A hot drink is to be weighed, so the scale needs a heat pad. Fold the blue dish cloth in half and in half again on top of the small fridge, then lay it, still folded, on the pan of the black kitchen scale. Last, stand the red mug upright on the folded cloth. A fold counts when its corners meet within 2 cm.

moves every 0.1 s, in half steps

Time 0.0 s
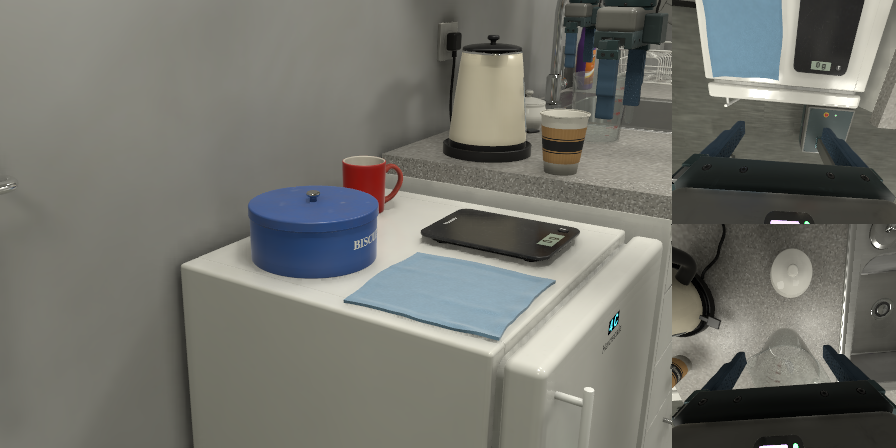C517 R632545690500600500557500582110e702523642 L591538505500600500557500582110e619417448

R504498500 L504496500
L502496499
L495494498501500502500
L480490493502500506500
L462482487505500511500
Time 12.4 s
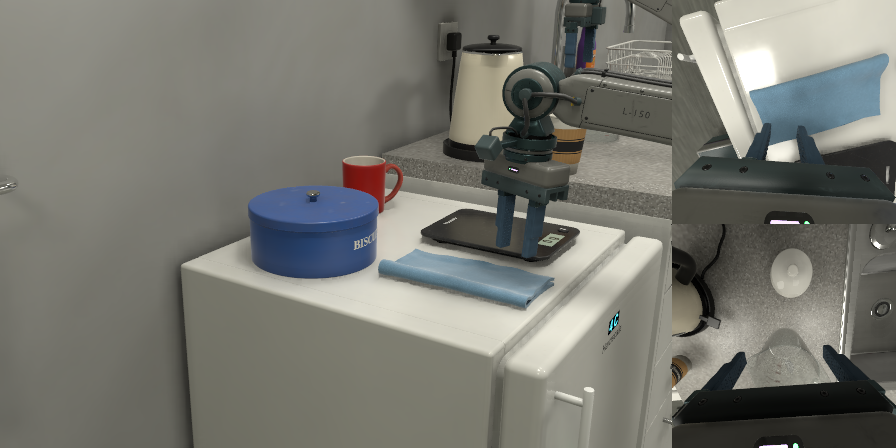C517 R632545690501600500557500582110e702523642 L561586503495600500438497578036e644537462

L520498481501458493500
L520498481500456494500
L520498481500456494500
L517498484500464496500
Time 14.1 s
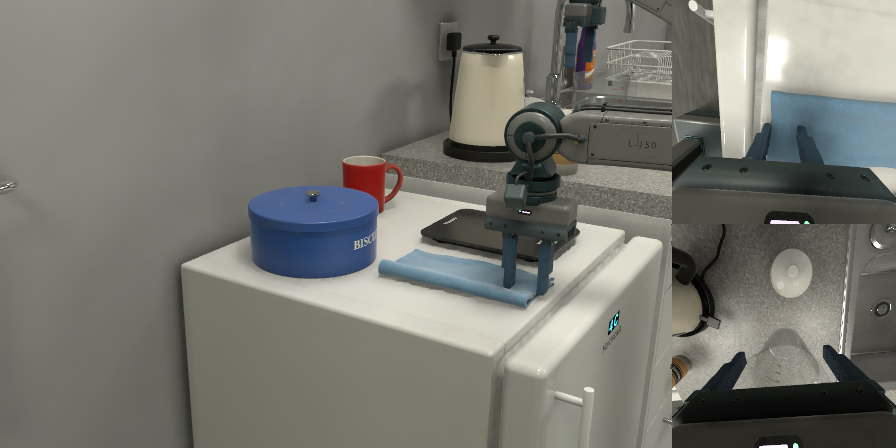C517 R633545690500600500557500582110e702523642 L564599499500600500416500554036e647539462

hold
hold
hold
L503504501500500500492
hold
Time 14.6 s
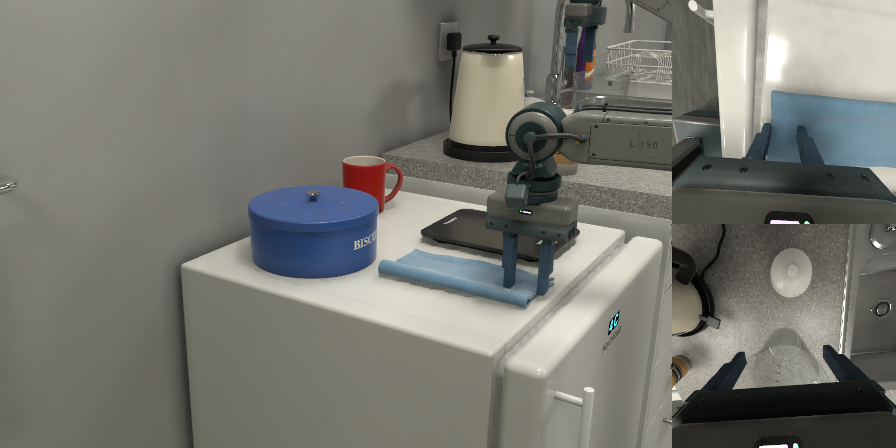C517 R633545690500600500557500582110e702523642 L564599499500600500416500554036e647539462

L503502501
hold
L503504501
hold
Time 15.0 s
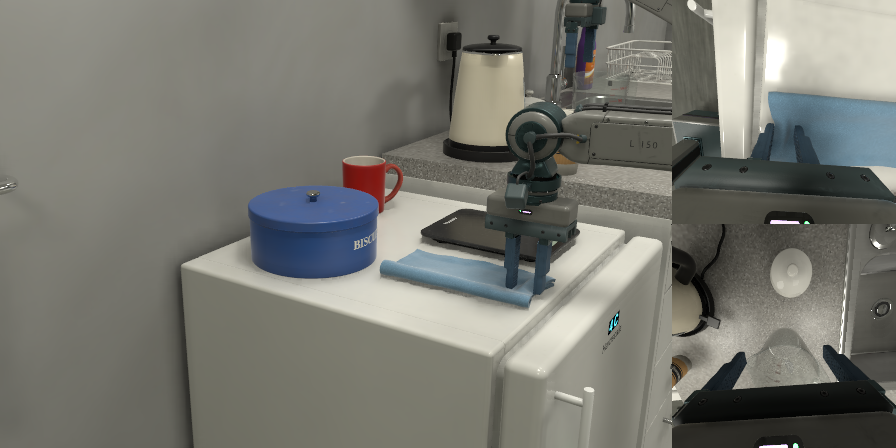C517 R633545690500600500557500582110e702523642 L564599500499600500416499554028e647539462

L503502501501500497493
hold
L502504499499500498493
hold
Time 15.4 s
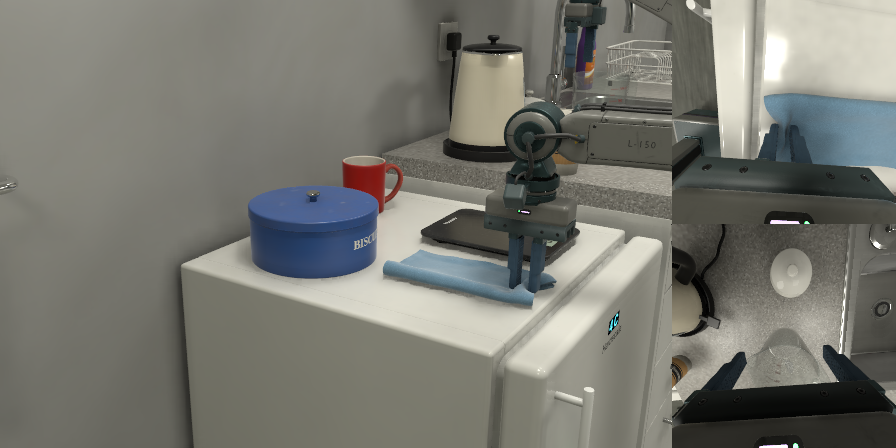C517 R633545690500600500557500582110e702523642 L564599500500600500416500554016e646539463

L502502499500500500492
L500502500
L500504500
hold
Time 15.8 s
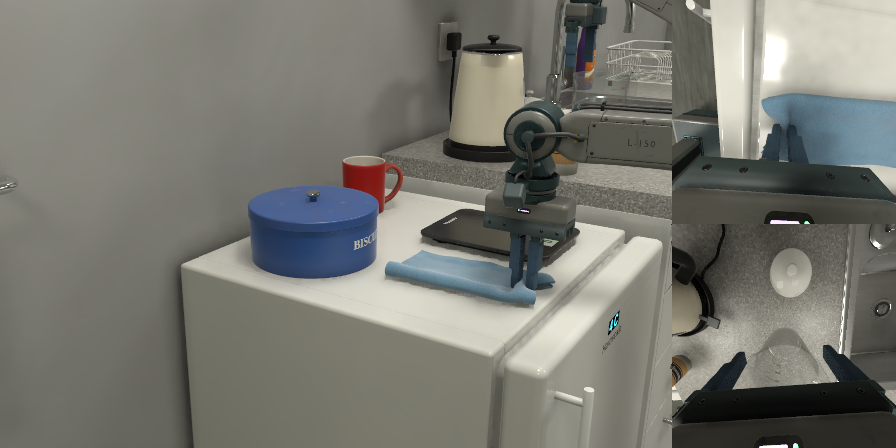C517 R633545690500600500557500582110e702523642 L563599500500600500416500554010e646539463

L500504500
hold
hold
hold
L494482502
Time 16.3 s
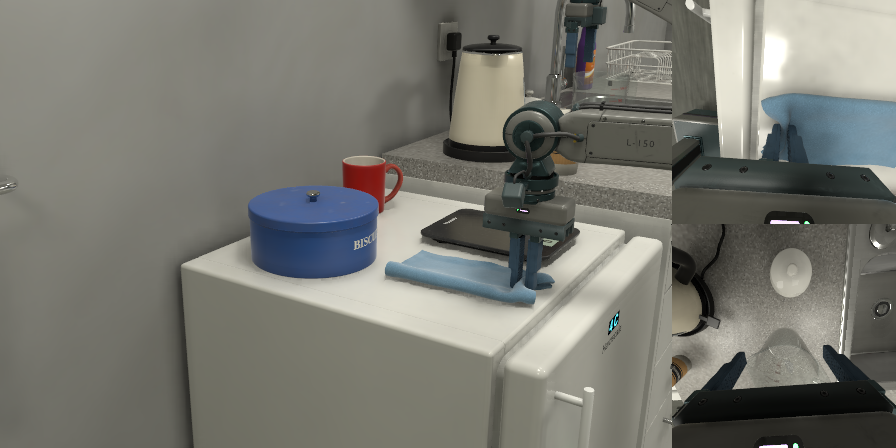C517 R633545690500600500557500582110e702523642 L563599500500600500416500554010e646539463

L487460505
L477438512498498501500
L470428517
L461430527
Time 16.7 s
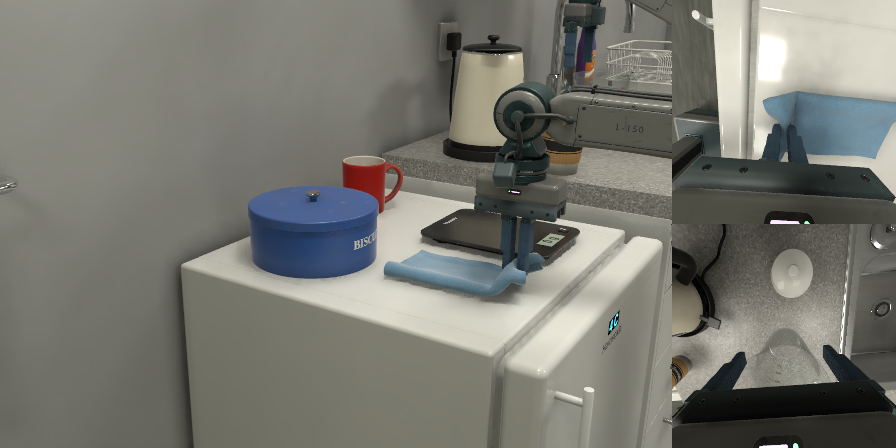C517 R632545690501600500557500582110e702523642 L559591502500600500415500553009e642537464

L451438533
L439460542
L432480545
L430502546
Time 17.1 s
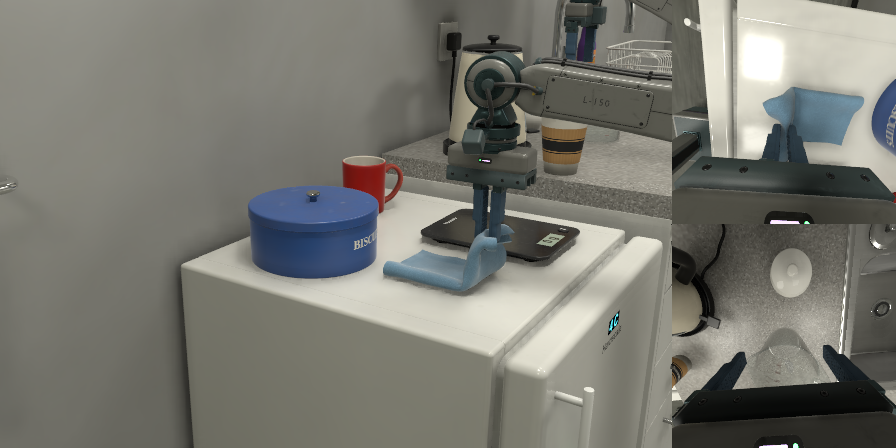C517 R633544690500600500557500582110e702523642 L550584508500600500415500553009e634534475

L432514545
L439526540
L446534537
L456540531
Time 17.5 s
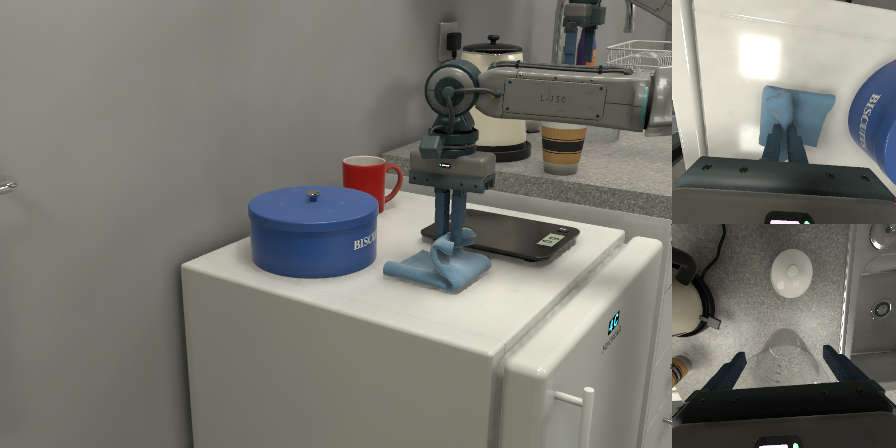C517 R632545690501600500557500582110e702523642 L538588515501600500415501553009e625529489

L468540522
L481528512
hold
hold
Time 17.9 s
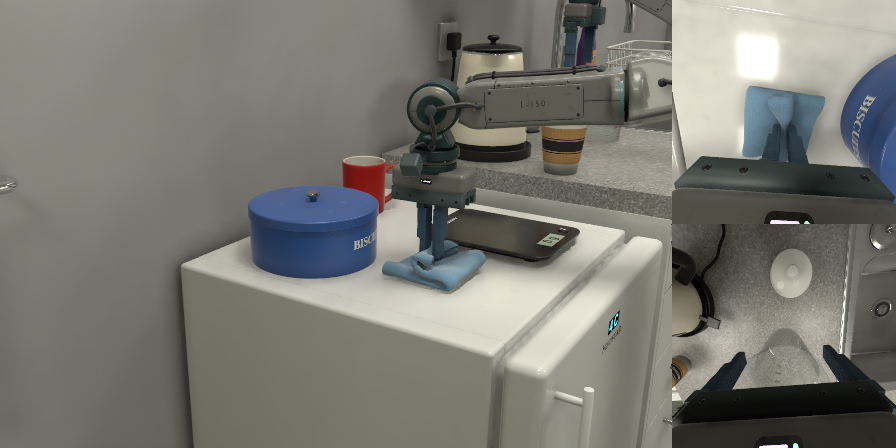C517 R632545690501600500557500582110e702523642 L533594518501600499415501553009e621525497

hold
hold
hold
hold
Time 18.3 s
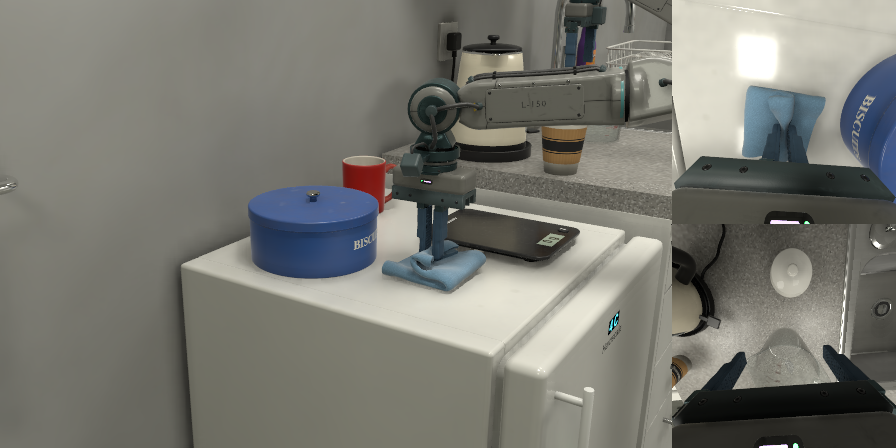C517 R633545690501600500557500582110e702523642 L533594518500600499415500553009e621525497

hold
L504498498
hold
hold
hold
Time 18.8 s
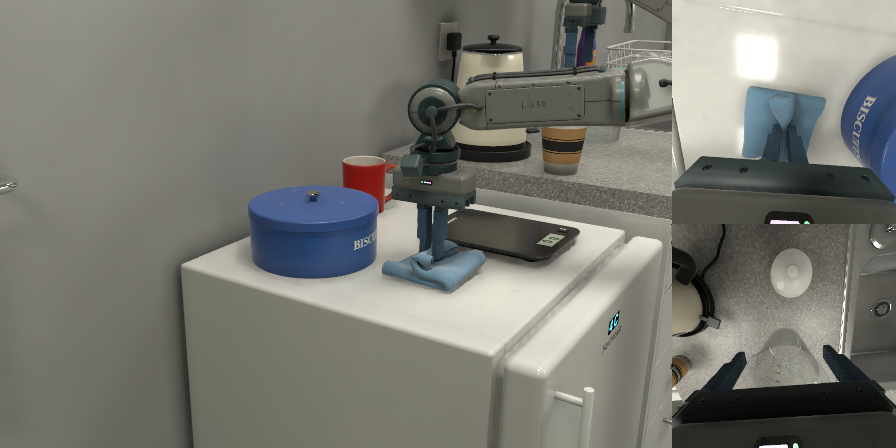C517 R632545690501600500557500582110e702523642 L533594518500600500415500553009e621525497

L503496501500500500539
hold
hold
hold
hold
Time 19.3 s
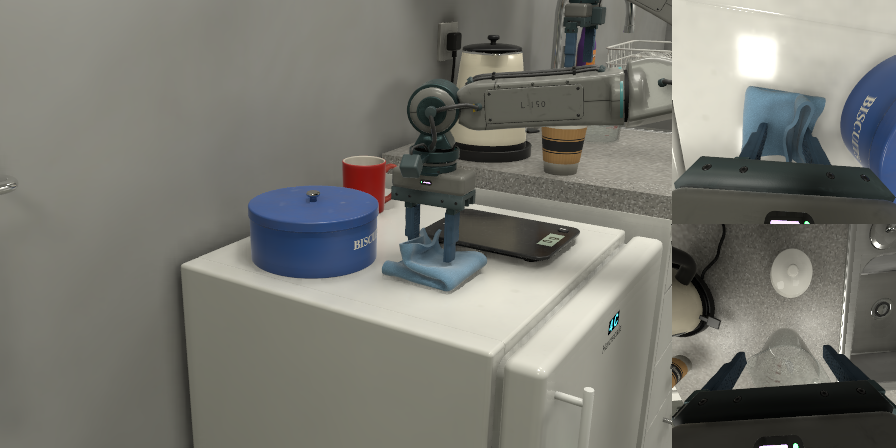C517 R632545690501600500557500582110e702523642 L533594518500600500415500553048e621525497

hold
L503494501
L501480502
L497462503
L502444499
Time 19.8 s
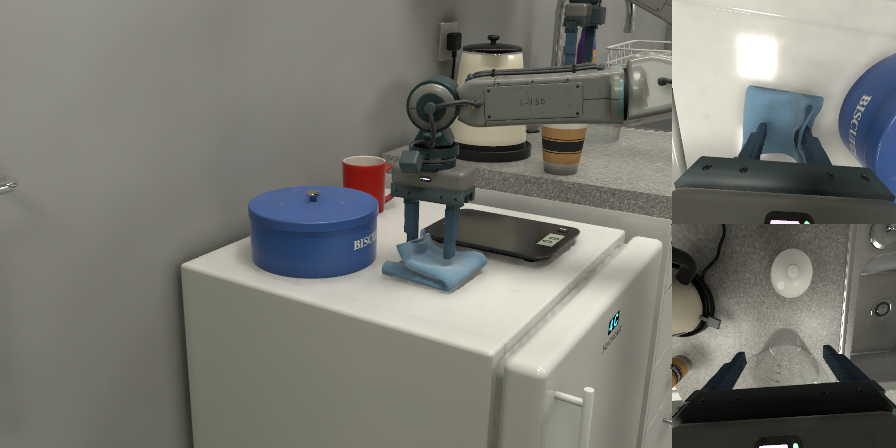C517 R632545690501600500557500582110e702523642 L533592518500600499415500553048e621525497

L513436495
L527444487
L536460481
L530478483
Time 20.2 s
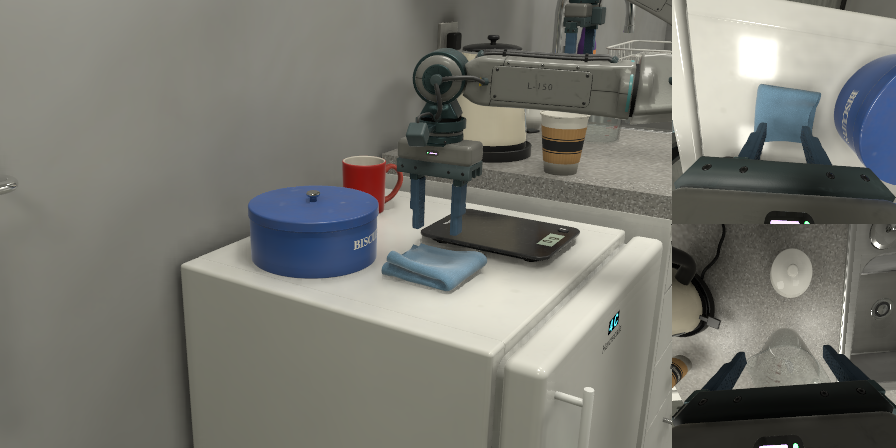C517 R632545690501600500557500582110e702523642 L536583517500600499415500553048e623527491

hold
hold
L503496501
hold
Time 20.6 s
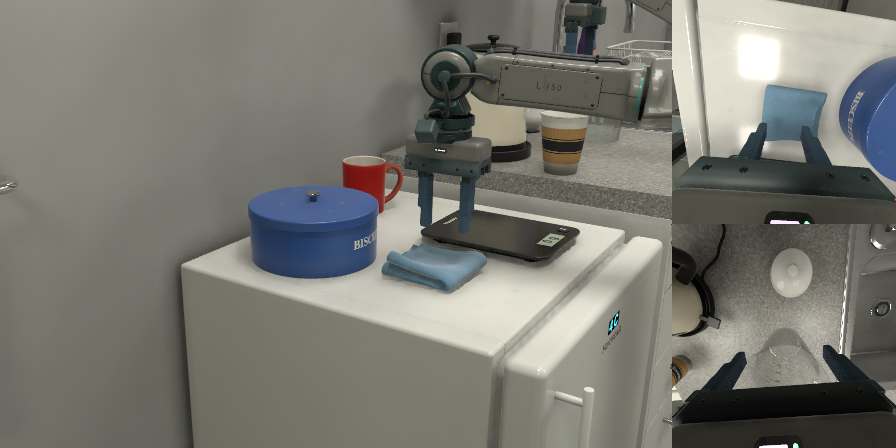C517 R632545690501600500557500582110e702523642 L537582516500600500415500553048e624528489

hold
hold
hold
L504496498
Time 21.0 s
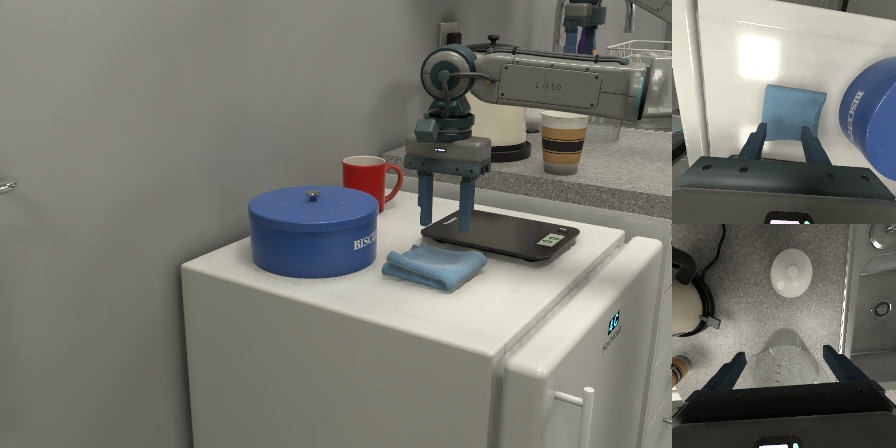C517 R632545690501600500557500582110e702523642 L538582516500600500415500553048e624528489

hold
hold
L504516500
L504536498
L506556498
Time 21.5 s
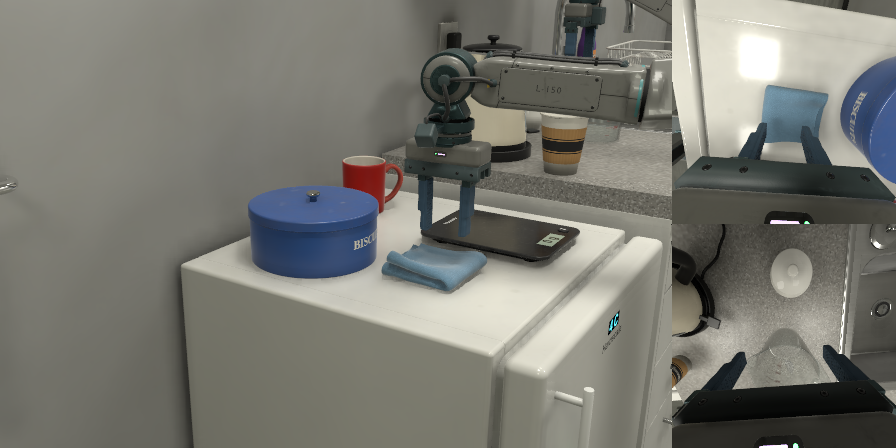C517 R632545690501600500557500582110e702523642 L538585515500600500415500553048e625529489

L506562498500498500500
L506562498
L506556498
L504536498
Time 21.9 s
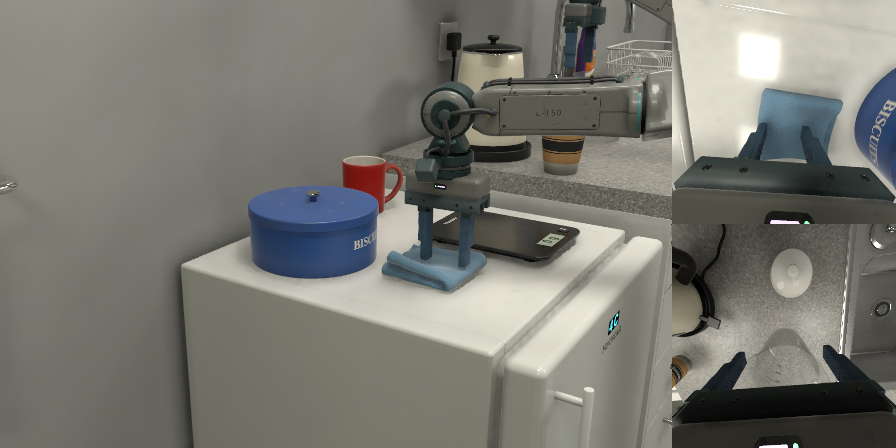C517 R632545690501600500557500582110e702523642 L538596515501600500415501552048e625529491

L504516498
hold
hold
hold
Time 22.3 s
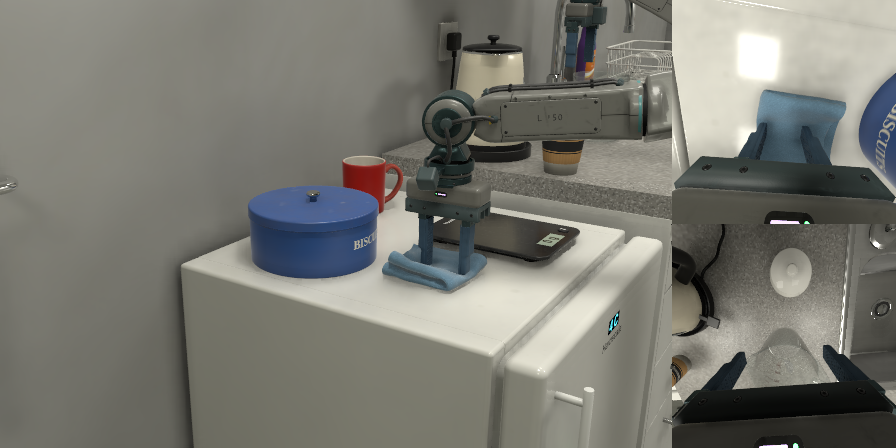C517 R633545690500600500557500582110e702523642 L538597515500600500415500552048e625529492

L504504500500500500492
hold
hold
L502504499
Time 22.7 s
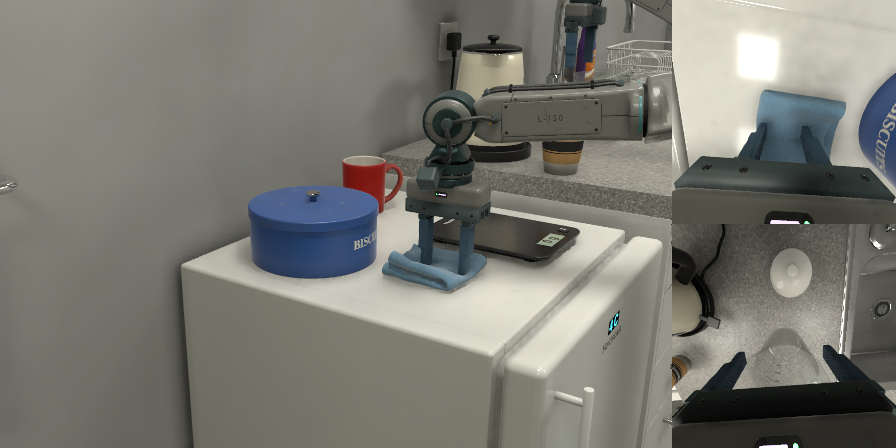C517 R633545690500600500557500582110e702523642 L538597515500600500415500552048e625529492

hold
hold
L503504501500500500493
hold
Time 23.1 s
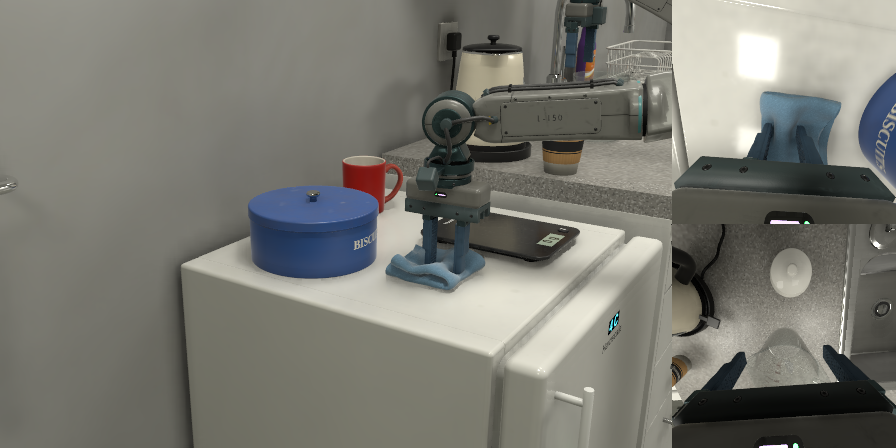C517 R633545690500600500557500582110e702523642 L538597515500600500415500552034e625529492

L503504501500500500493
hold
L503504501499500498492
hold
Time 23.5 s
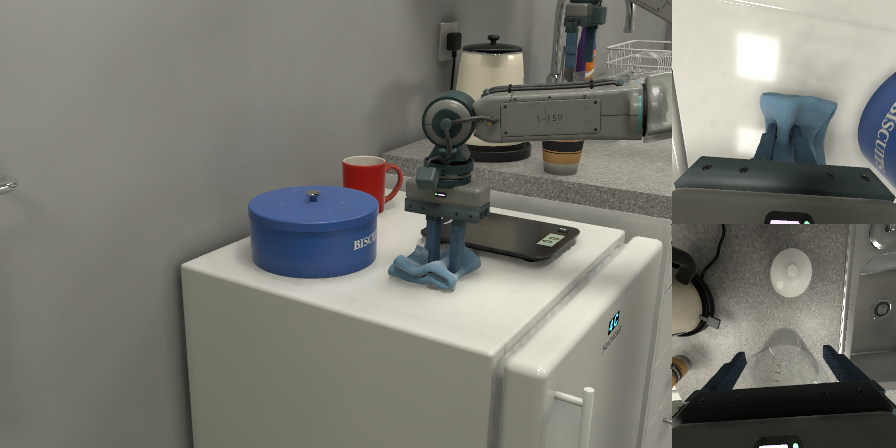C517 R633545690500600500557500582110e702523642 L538597515499600500415500552022e625529492

L501504502500500500490
L501506502500500500490
L501506502
hold
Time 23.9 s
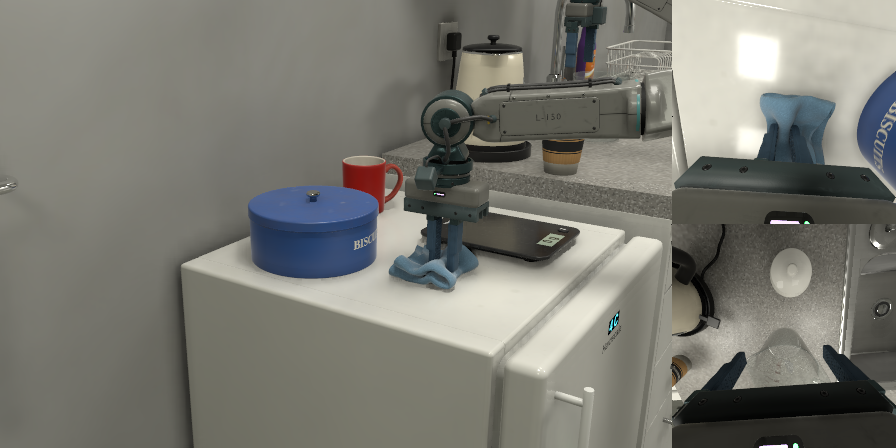C517 R633544690500600500557500582110e702523642 L537597515500600500415500552017e624529493

L501504502
L501504502500500500506
hold
hold
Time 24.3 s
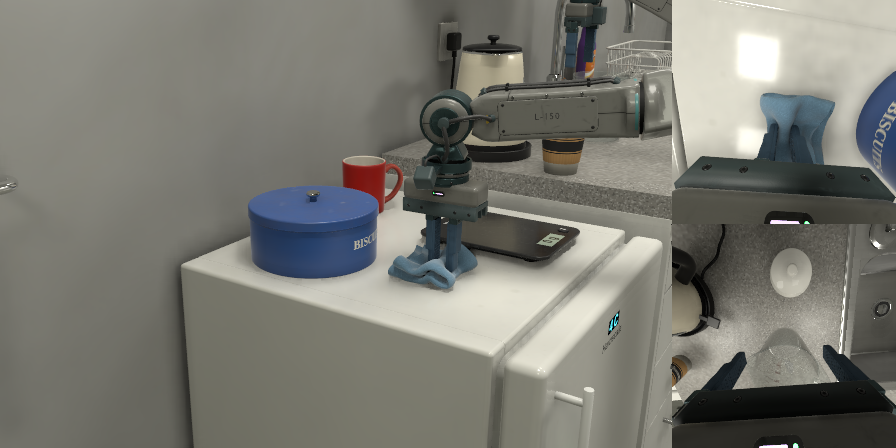C517 R633545690500600500557500582110e702523642 L537597515500600499415500552017e624528493

hold
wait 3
L504480505
L506454509
L508426514
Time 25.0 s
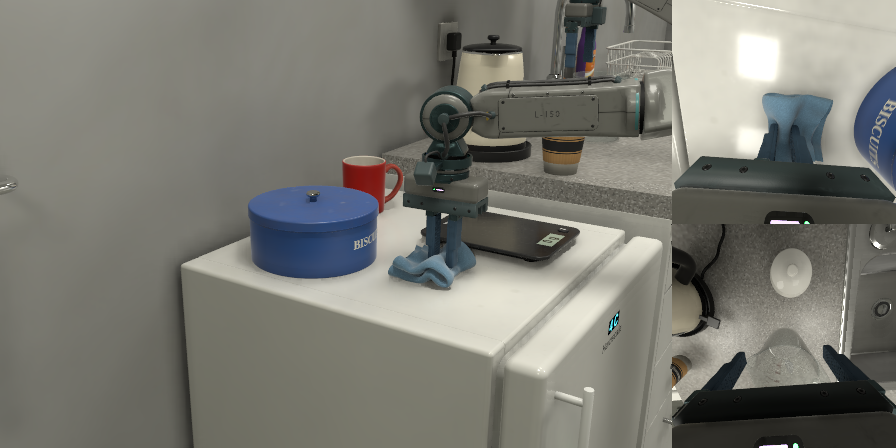C517 R632545690501600500557500582110e702523642 L537595516500600499415500552017e625529492

L510408520
L516402534
L521410552501500502500
L527436577502502506500
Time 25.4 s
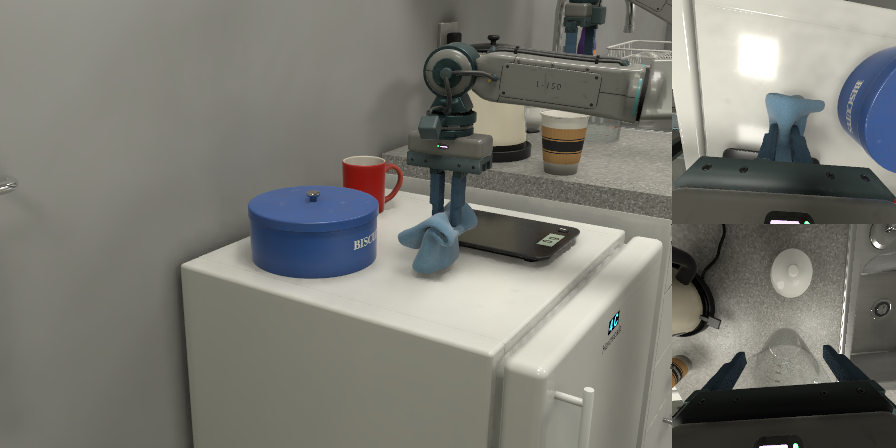C517 R633544690501600500557500582110e702523642 L539580521499600500415500552017e625530491

L531462597503504507500
L535484611504504509500
L537492617504504509500
L538496619504504509500
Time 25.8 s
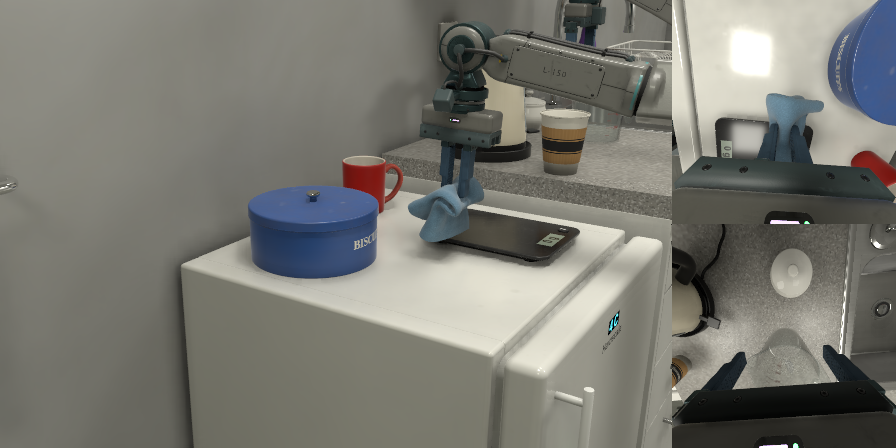C517 R632545690501600500557500582110e702523642 L544575539494600501416495554017e629534500

L539496618504504509500
L540498613505504511500
L542506604506504509500
L543524569505504507500
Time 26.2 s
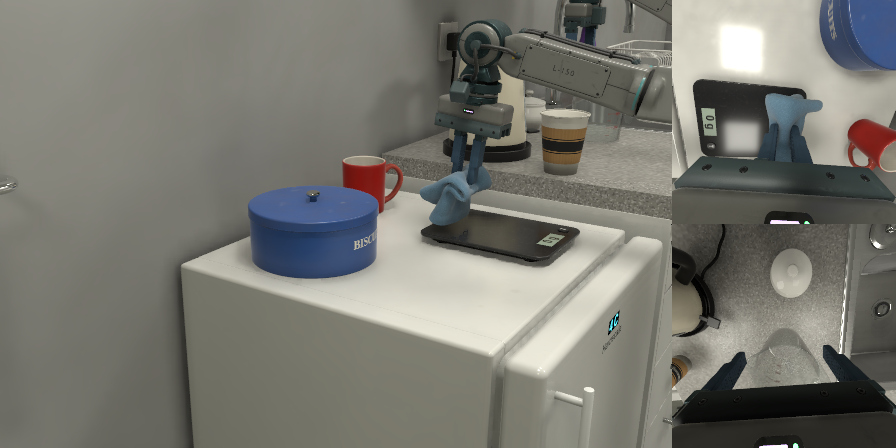C517 R632545690501600500557500582110e702523642 L551576558489599504418489556017e635538512

L544540529
L545548493
L546548475501500502500
L545542468
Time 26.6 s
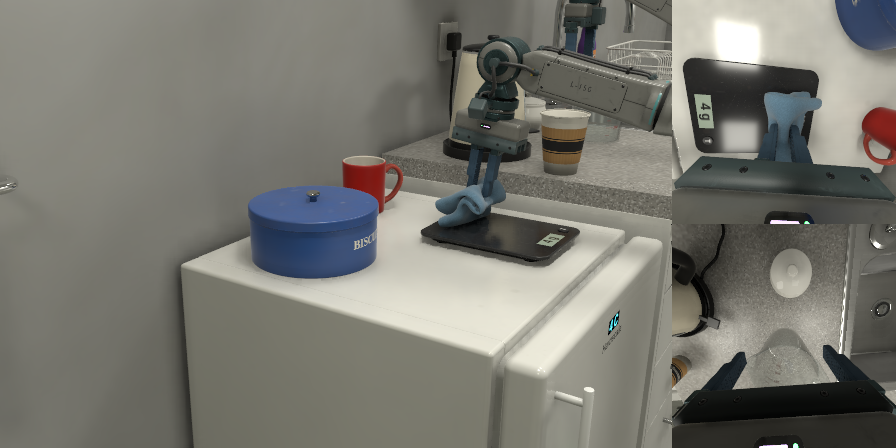C517 R633545691501600500557500582110e702523642 L558583561487599505418487556017e642543512

L547536468
L544532471
L541528474
L527518482
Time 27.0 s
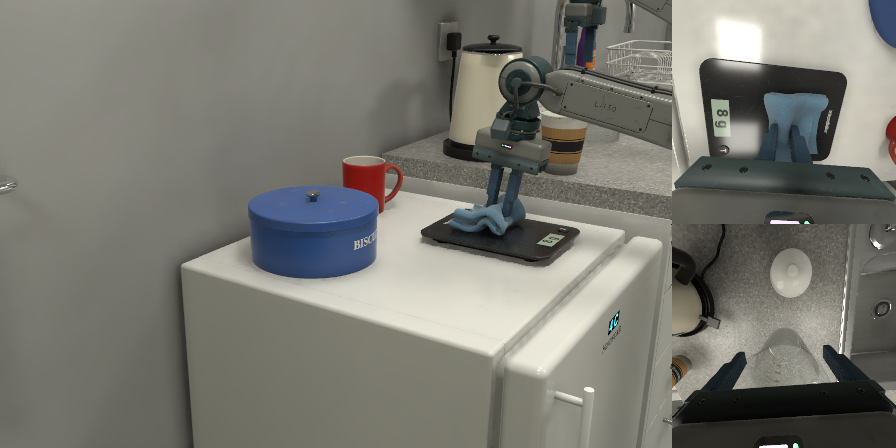C517 R633545690501600500557500582110e702523642 L565590556487599505418486556017e649548506

hold
L506500498
hold
hold
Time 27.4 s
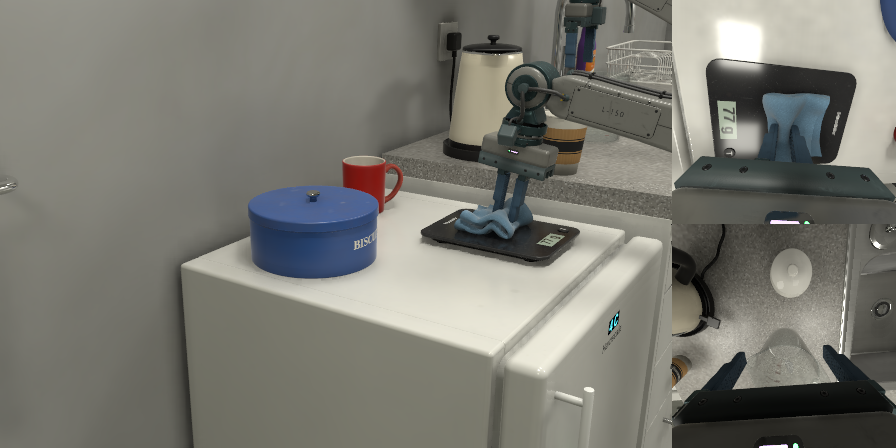C517 R633545690500600500557500582110e702523642 L567591554487599505418486556017e651549504

hold
hold
L502498499
L502500499
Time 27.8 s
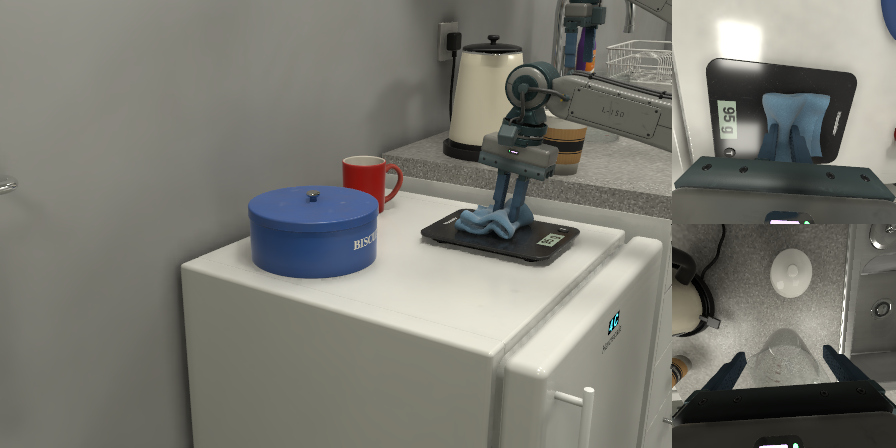C517 R632545690500600500557500582110e702523642 L567591554487599505418486556017e651549504

hold
hold
hold
L502498499500500500531
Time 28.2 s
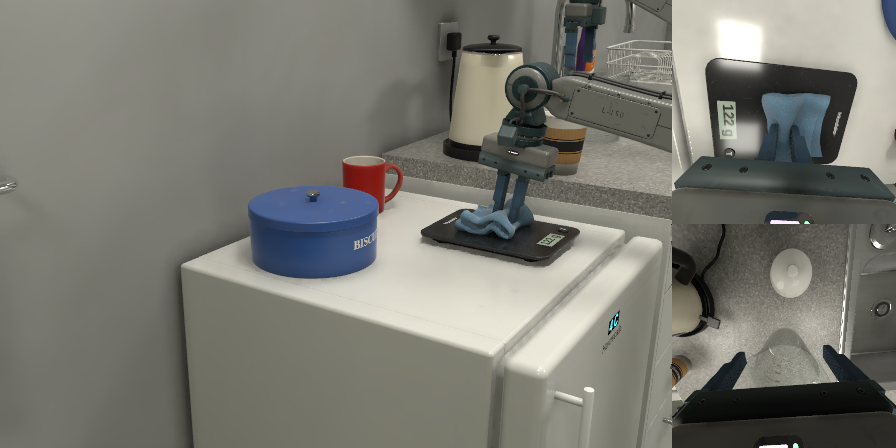C517 R633545690500600500557500582110e702523642 L567591555487599505418486556017e651549504

hold
hold
hold
hold
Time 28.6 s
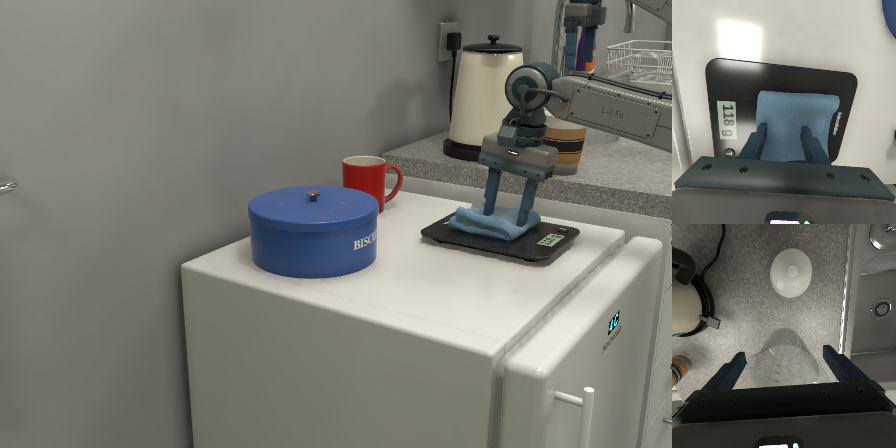C517 R633545690500600500557500582110e702523642 L567591555487599505418486556048e651549504

hold
hold
hold
L502494499
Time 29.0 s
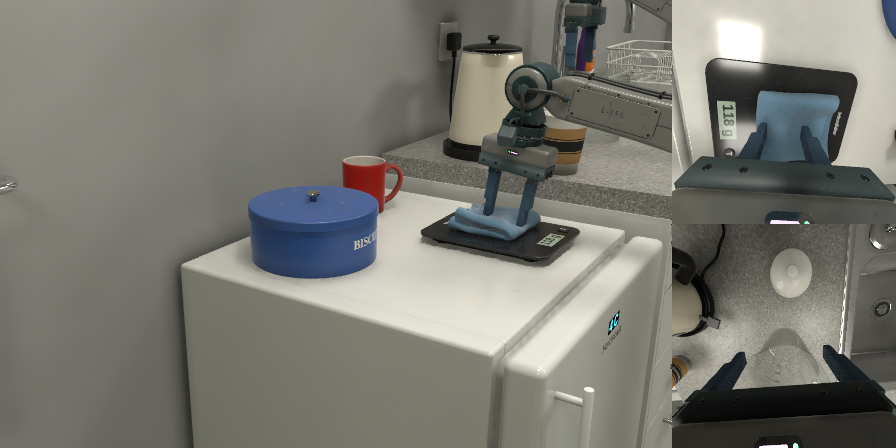C517 R633545690500600500557500582110e702523642 L567591555487599505418486556048e651549504

R500498500 L502472499
R497498503 L501448502498500501505
R490496506 L496422506497504503500
R487496510 L488414513495508509507
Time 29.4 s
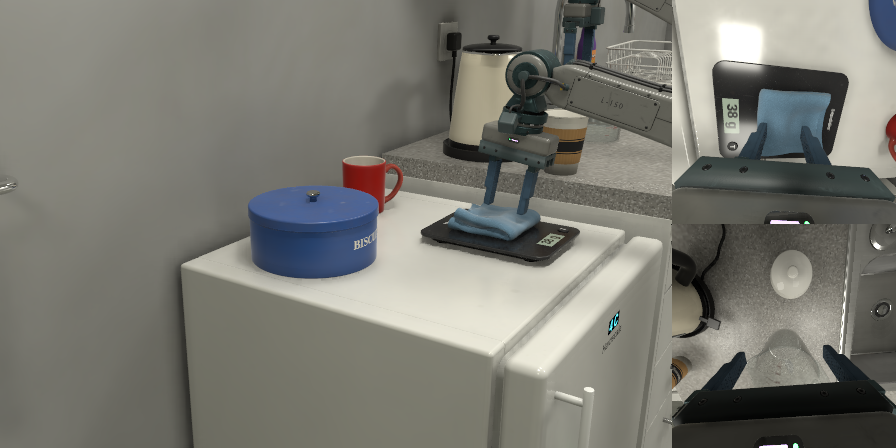C517 R632545691501600500557500582110e701523643 L567585555487599505419487557048e650548505

R484496513 L476422525491516515500
R482498514 L464442534487524521505
R483498516 L456460542484528524500
R482498514 L454472545483530526505
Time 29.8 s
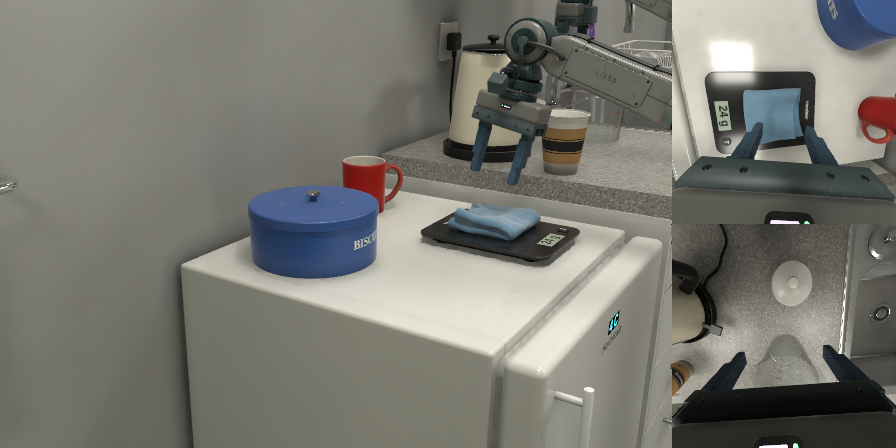C517 R628544693501600500557500582110e699519644 L561574560477597501428482567060e647546512

R487498510 L452478546482528529500
R490496506 L454482545482528529505
L454480545482528529500
L456482546483530526505
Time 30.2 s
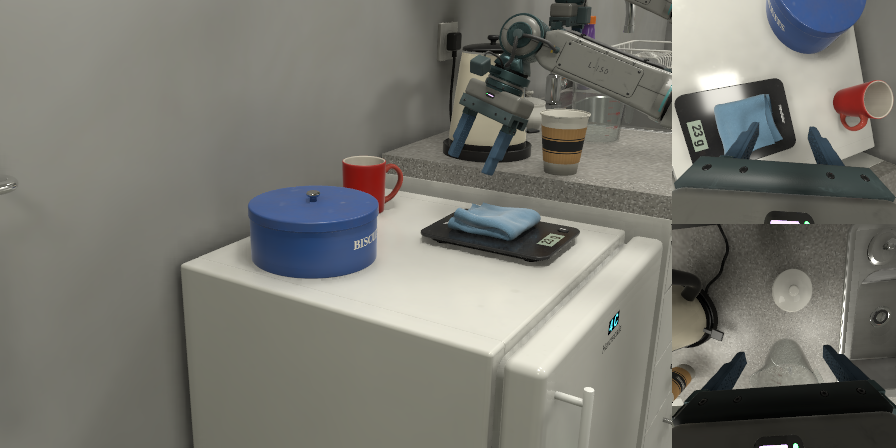C517 R626545695501600500557500582110e697516645 L554571567463593496441480578070e648544522

L454480547483530526500
L454480547483530528504
L454480547483530528500
L454480547483530528505
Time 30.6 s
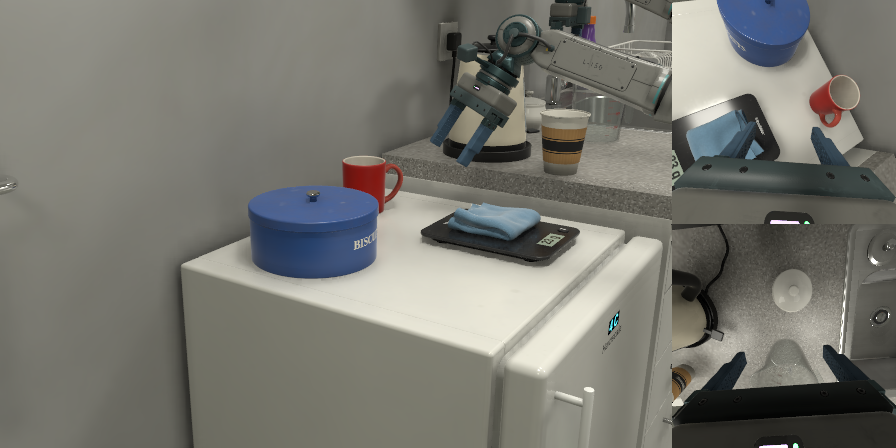C517 R626545695500600500557500582110e697516645 L545568576446584495462481591079e648542529

L454480547483528528500
L455482549483528528505
L455480549483528528500
L455478549483530526505
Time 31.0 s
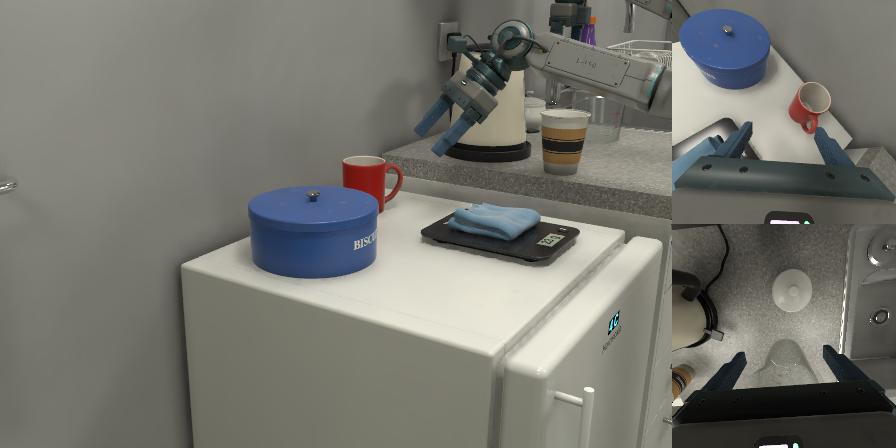C517 R626545695500600500557500582110e697516645 L536565585432574497481486597089e647539535

L457478548483530526500
L457478548483530526504
L459480547483528528500
L462482544485526526500
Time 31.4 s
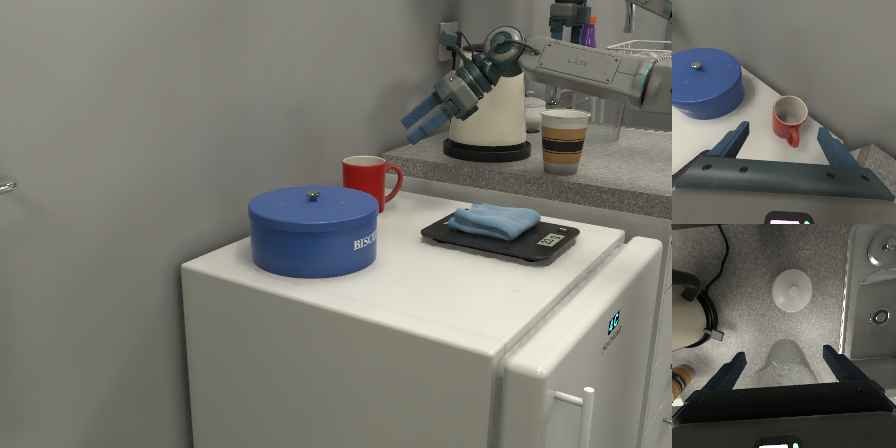C517 R626545695500600500557500582110e697516645 L528562593422562503500495600098e645536539

L476484531490518517500
L489490515
hold
hold
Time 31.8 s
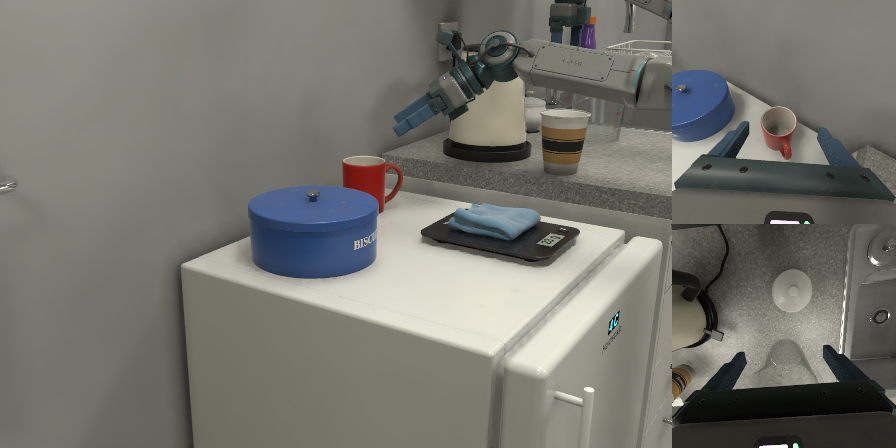C517 R626545695500600500557500582110e697516645 L525561597418556507508500600098e644534540

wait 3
R504496498 L501498497
R506494498
L500496496
hold
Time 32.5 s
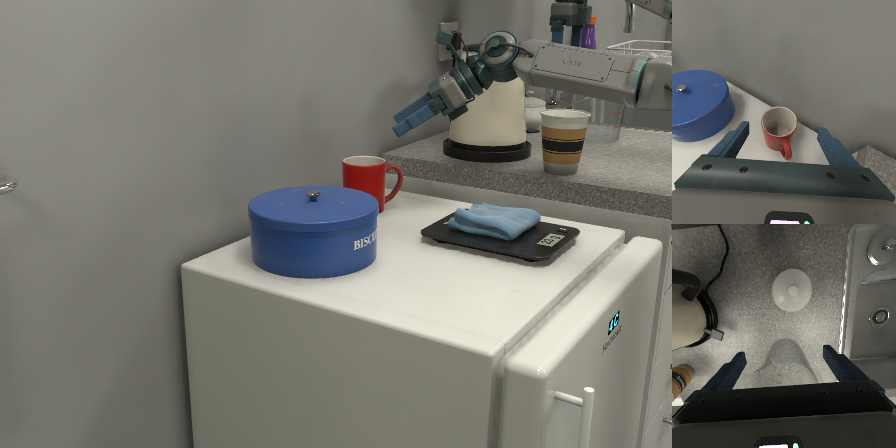C517 R626544695500600500557500582110e698517645 L525561597418556507508500600098e644534540

hold
hold
L515502489505490491494
L526508479510480481487
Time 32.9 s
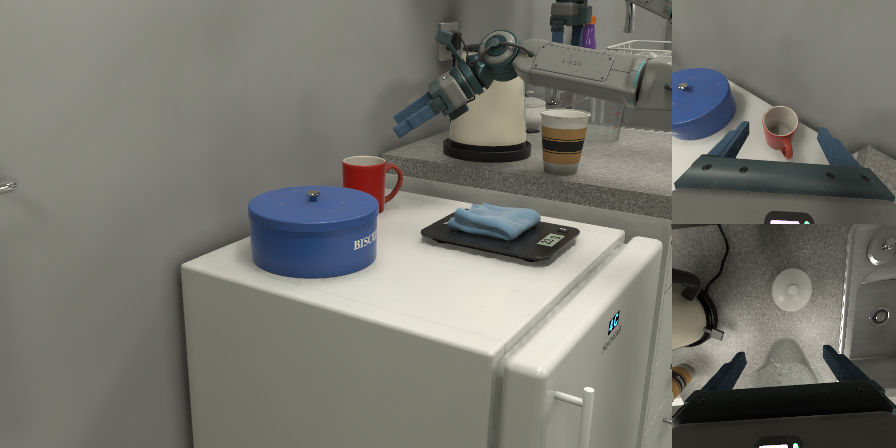C517 R626544695500600500557500582110e698517645 L526561596419558505505498600098e644534540

L535512470513472473500
L538514467514470471480
L538514467516468470500
L539514469516468470493
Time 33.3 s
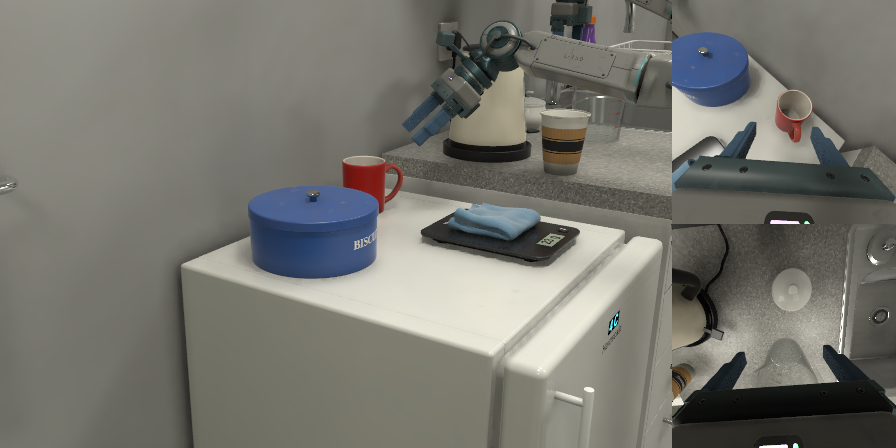C517 R626544695500600500557500582110e698517645 L531564592428570498489492599078e644535540

L539514469516468470500
L541514468513468469493
L541512468513468469500
L541512468513468469494
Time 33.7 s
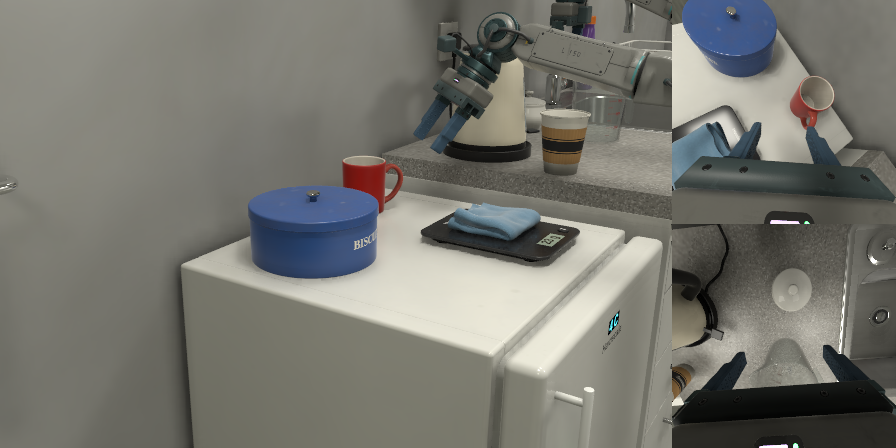C517 R626544695500600500557500582110e698517645 L538567586445583492466487593058e643534539

L539512469516468470500
L540514471516468470493
L541512473516468470500
L543512472513468469493
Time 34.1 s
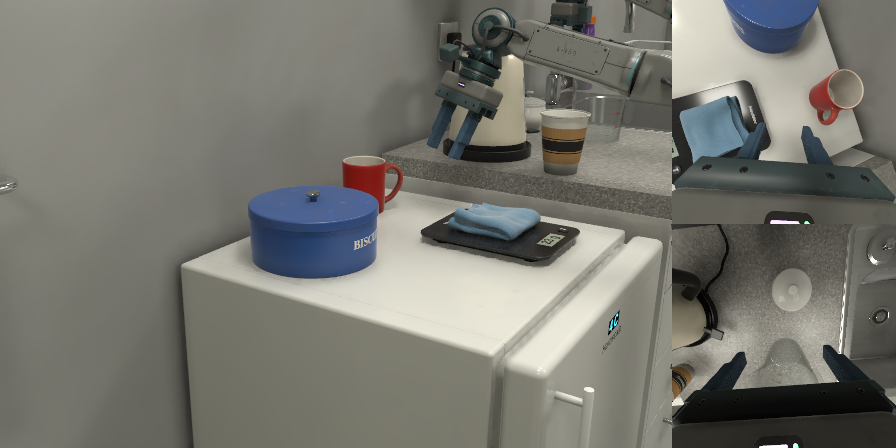C517 R626544695500600500557500582110e698517645 L545570581463592491446486583044e640534536

L542510470513468469500
L543512472513468469493
L543514472516468470500
L544518471516468470493
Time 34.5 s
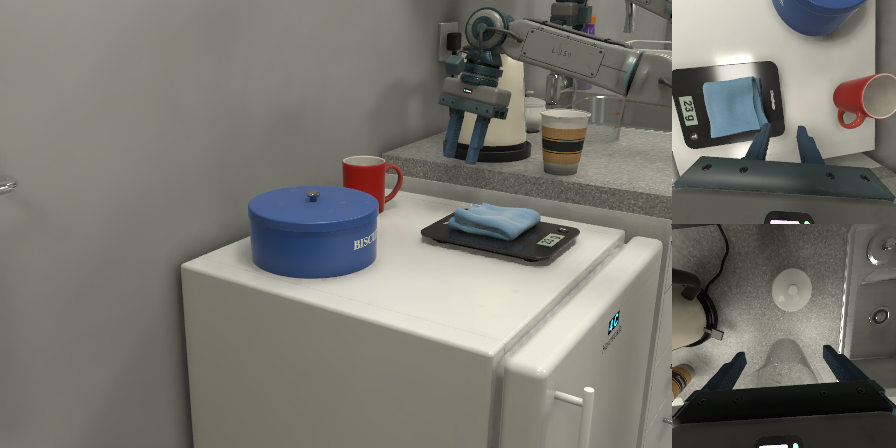C517 R626544695500600500557500582110e698517645 L552572576482598494430491570030e638534532

L549528467516470470500
L550538464514470471500
L547552466511478478500
L540556471507486486500
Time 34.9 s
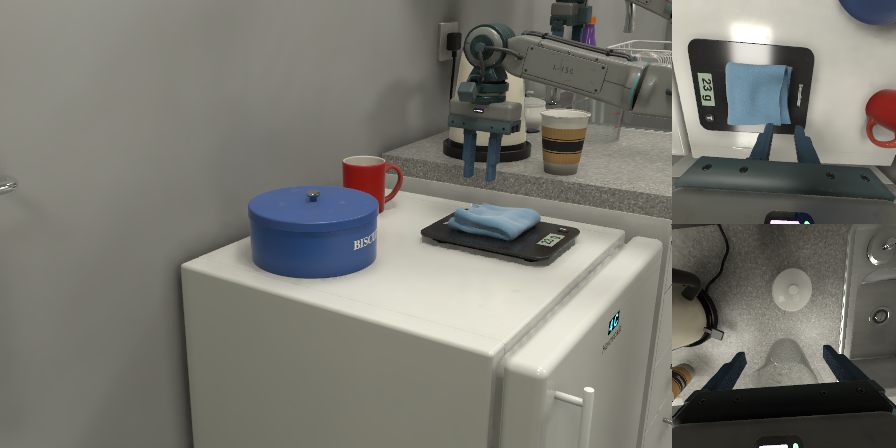C517 R626544695500600500557500582110e698517645 L559578571497600499419498559030e638537525

L527542480
L514520492501498497500
hold
L502498499
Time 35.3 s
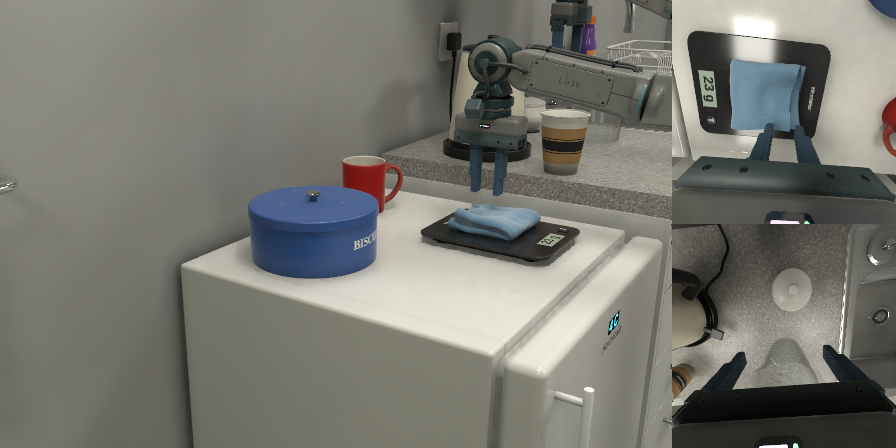C517 R626544695500600500557500582110e698516645 L562584569499600500417499556030e640539522

hold
L502500499
L502514499
L503530501
L503542503
